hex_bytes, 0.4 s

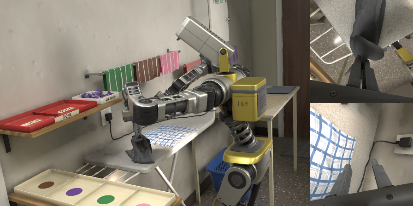R -64 505 1825, -74 67 -10, -66 -74 -9, 40. L -125 497 1482, 1 100 -3, 97 -1 23, 5. Base. Camera 1513, -2 24 97, 99 10 0

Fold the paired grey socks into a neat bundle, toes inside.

800800800800800800A2192A87D9657F970D69BFFF800800800
